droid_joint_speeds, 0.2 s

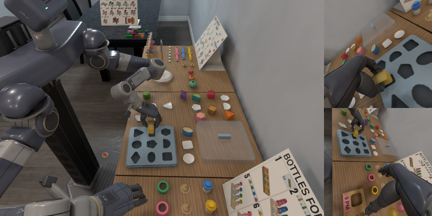R joints 85 81 -64 93 111 -93 -48, 400 -361 212, 0 0 -100, 50 86 0, 96, tips 15 -12 123, 21 106 124, 4 106 125, -13 107 122, -28 104 102. L joints 24 67 -95 126 32 -113 106, 364 68 72, 0 0 -100, -97 -25 0, 25, tips 15 -27 124, 24 -67 125, 6 -68 125, -10 -43 56, -22 -42 50. Torso joints 480. Camera 564 -514 759, -17 71 -68, 97 22 -2

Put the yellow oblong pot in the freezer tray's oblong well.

[0.00, -0.01, 0.00, 0.00, 0.00, 0.00, -0.01, 0.00, 0.000, 0.000, 0.000, 0.000, 0.000, 0.000, 0.000, 0.000, 0.000, 0.000, 0.000, 0.000, 0.000, 0.000, 0.000, -0.02, 0.08, -0.21, -0.04, 0.01, 0.14, 0.18, 0.89, 0.000, 0.000, 0.000, 0.000, 0.000, 0.000, 0.000, 0.000, 0.000, 0.000, 0.000, 0.000, 0.000, 0.000, 0.000, 0.002]
